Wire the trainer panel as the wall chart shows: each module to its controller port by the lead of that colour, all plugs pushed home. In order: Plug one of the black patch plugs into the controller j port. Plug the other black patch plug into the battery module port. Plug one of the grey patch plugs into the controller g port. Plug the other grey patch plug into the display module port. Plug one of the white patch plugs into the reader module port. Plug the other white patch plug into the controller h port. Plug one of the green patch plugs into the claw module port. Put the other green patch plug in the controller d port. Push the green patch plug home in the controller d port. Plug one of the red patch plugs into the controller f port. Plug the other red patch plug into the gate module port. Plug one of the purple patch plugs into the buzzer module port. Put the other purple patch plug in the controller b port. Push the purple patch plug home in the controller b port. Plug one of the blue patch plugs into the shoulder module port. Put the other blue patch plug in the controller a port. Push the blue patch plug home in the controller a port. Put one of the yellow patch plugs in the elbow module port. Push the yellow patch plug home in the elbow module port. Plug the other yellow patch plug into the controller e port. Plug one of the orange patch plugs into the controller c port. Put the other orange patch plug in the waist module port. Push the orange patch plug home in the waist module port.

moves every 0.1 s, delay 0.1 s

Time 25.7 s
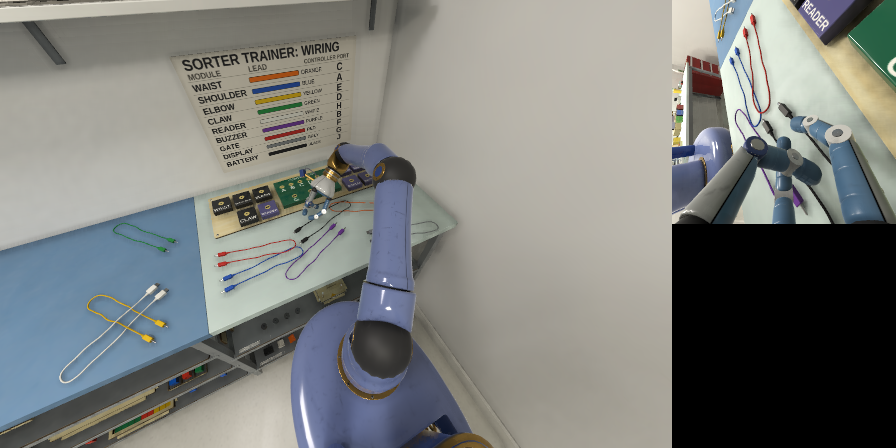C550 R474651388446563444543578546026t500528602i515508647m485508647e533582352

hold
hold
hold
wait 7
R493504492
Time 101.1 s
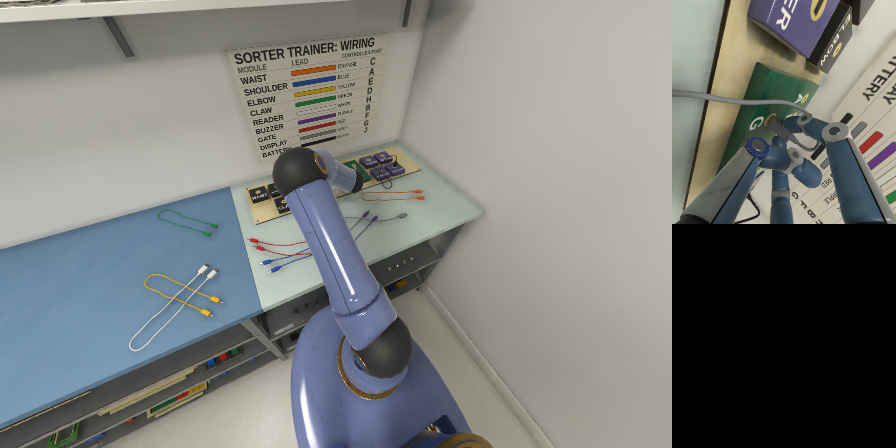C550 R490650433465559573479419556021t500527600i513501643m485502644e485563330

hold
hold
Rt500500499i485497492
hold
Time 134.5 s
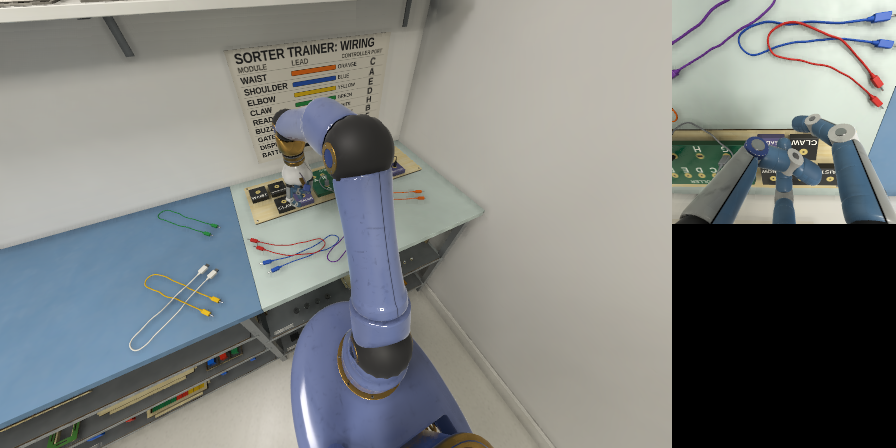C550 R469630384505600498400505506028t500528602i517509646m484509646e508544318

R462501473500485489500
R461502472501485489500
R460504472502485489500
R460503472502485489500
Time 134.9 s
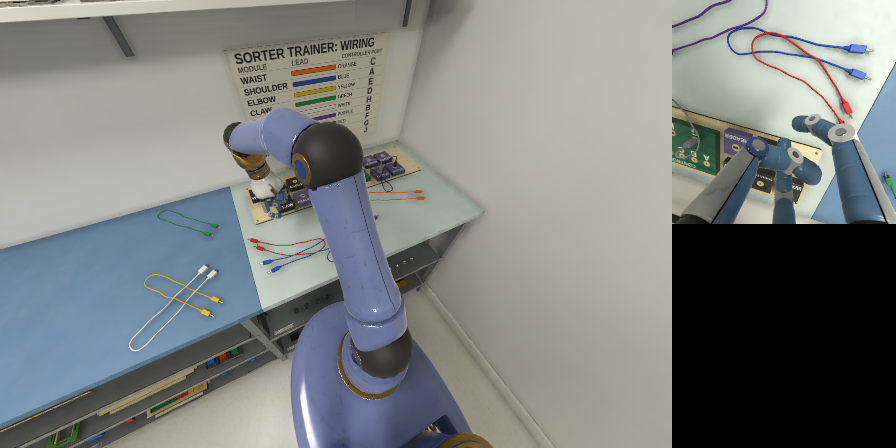C550 R454631372521598503404521484028t500528602i517509646m484509646e498545316

R460502473503485489500
R462503473504484489500
R462503474504484489500
R460504476505485490500
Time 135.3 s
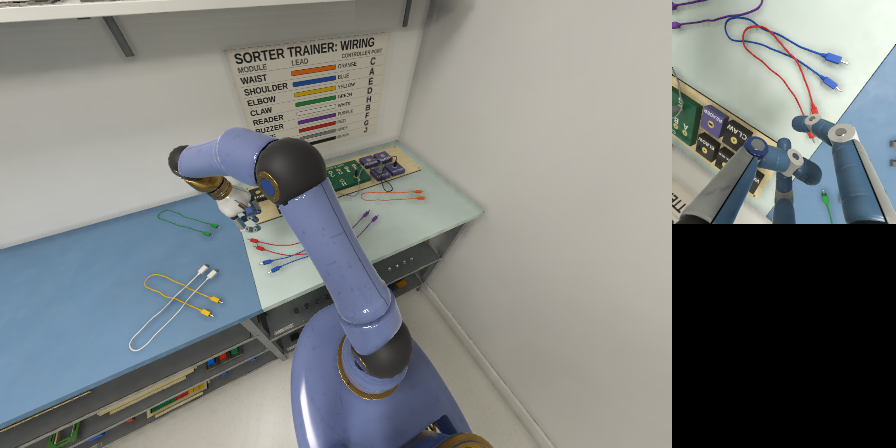C550 R438632361535593514415538464028t500528602i517509646m484509646e485549314

R460505475505485490500
R462504472506484490500
R462505472507484491500
R462506474507485492500
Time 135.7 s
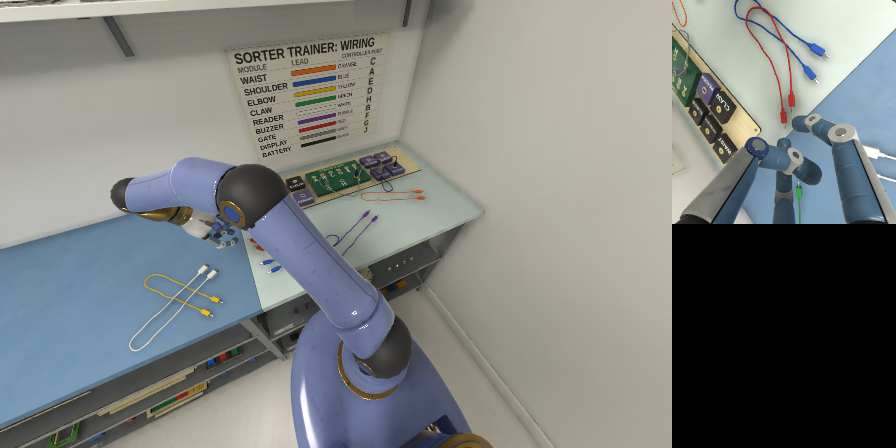C550 R421634350543585530431553450028t500528602i517509646m484509646e471557309

R463508474508485492500
R463510472508484492500
R461511471508485493500
R458513472507488494500
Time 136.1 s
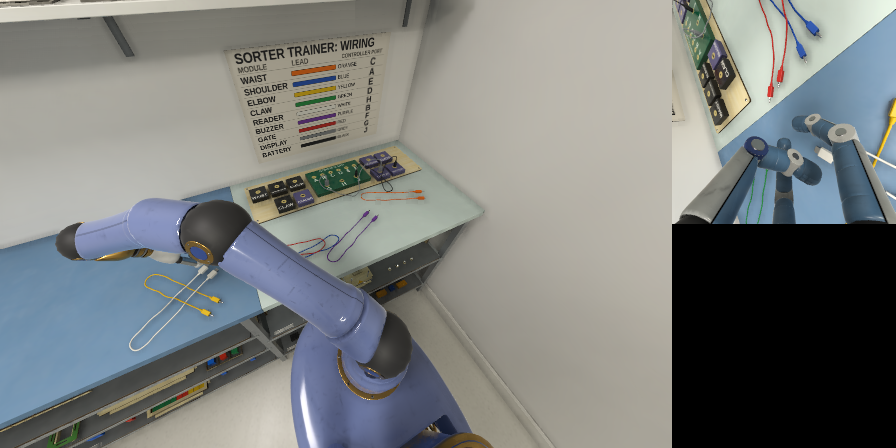C550 R405637339544576548450565443028t500528602i517509646m484509646e458566301

R458518474506491496500
R461524476504493498500
R473526483502496499500
R485523492
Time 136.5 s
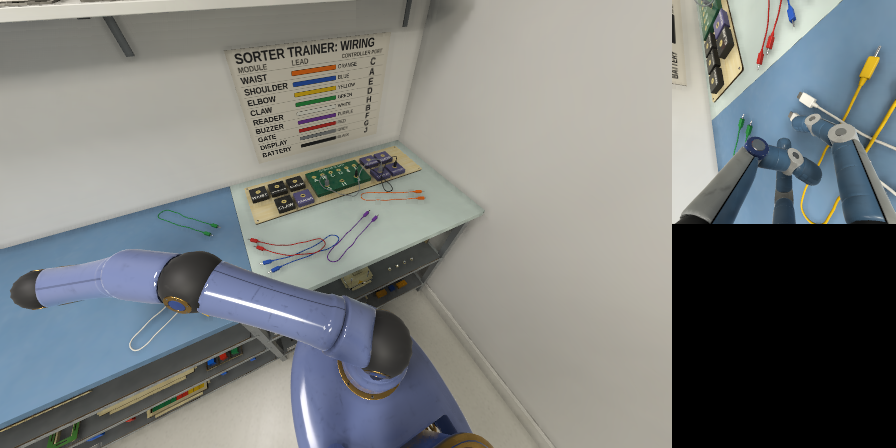C550 R389645328542569558461572443028t500528602i517509646m484509646e444584290

R494514498
hold
hold
hold
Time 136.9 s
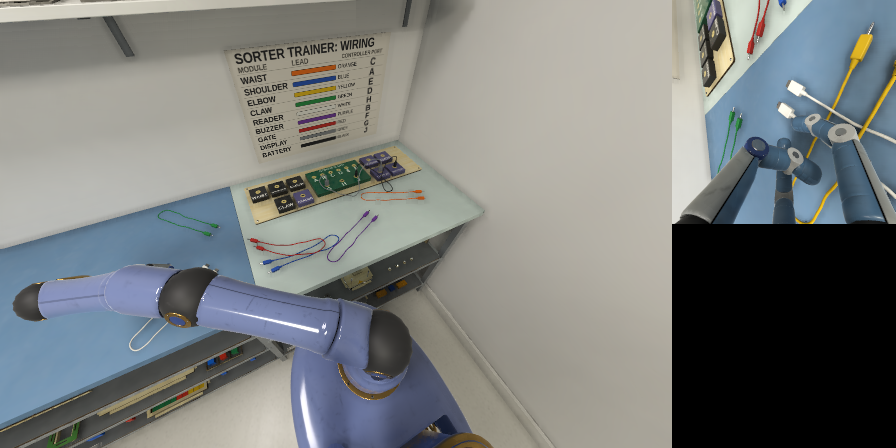C550 R386650327542569559461572443028t500528602i517509646m484509646e441593287

R506505508500499501500
R513510515499498501500
R515511517499498501500
R512511514499498501500
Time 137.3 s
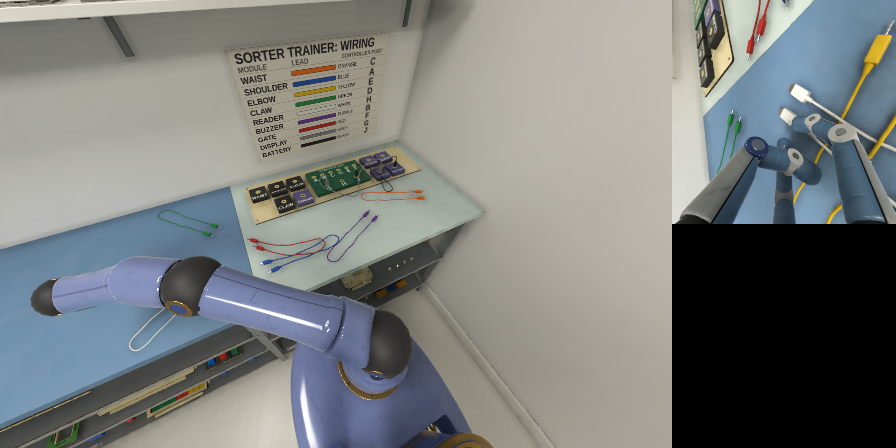C550 R390653331540570559462572442028t500528602i517509646m484509646e443588290

R507512510499499501500
R504512506
R501510502
R500507501
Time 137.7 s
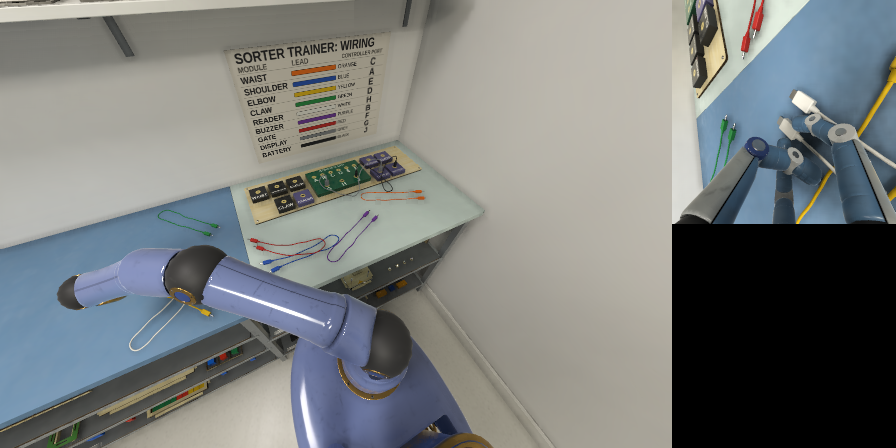C550 R392658335539570559462571441028t500528602i517509646m484509646e445585293

hold
Ri499501501m499501501
R500501500i499503502m498502502
Ri499504502m498503502
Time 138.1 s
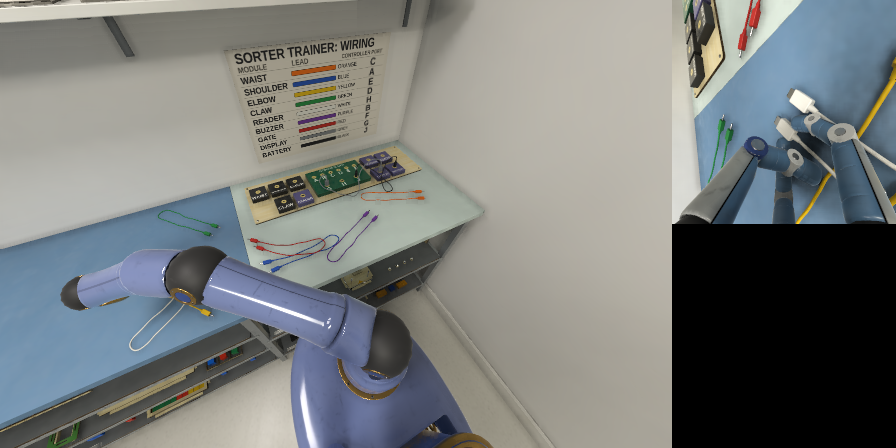C550 R392659335539571559462571441027t500528602i517508646m484508646e444586294

Ri499506502m497504503
Ri488496495m511495496
Ri486494493m514493493
hold
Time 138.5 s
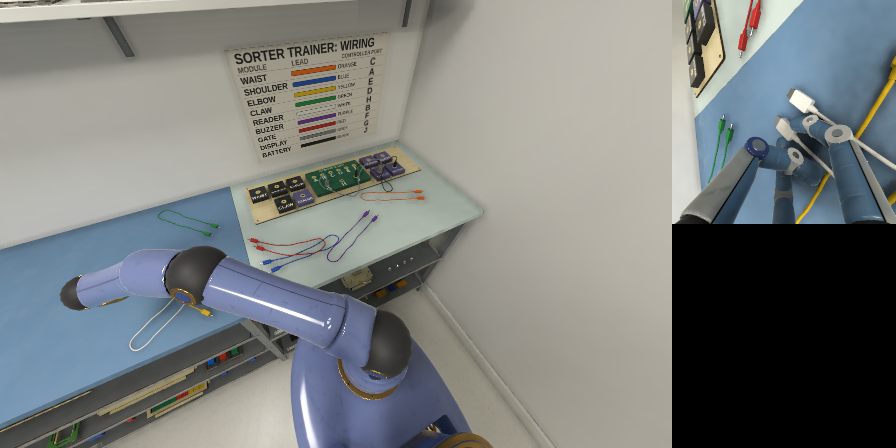C550 R392659335539571559462571441025t500528602i514508646m485507647e444586294

Ri489497494m512497493
Ri489499495m512500495
Rm511501495
hold
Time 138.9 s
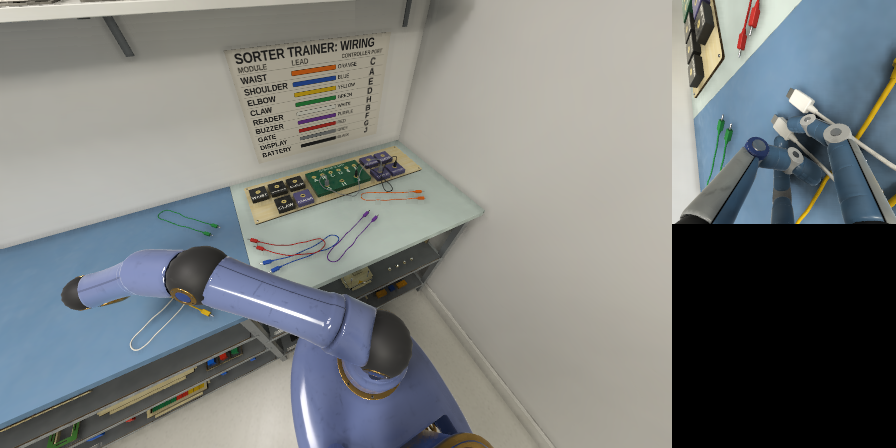C550 R392660335539571559462571441023t500528602i514505645m486504645e444586294

hold
hold
hold
Ri491497498m508498500
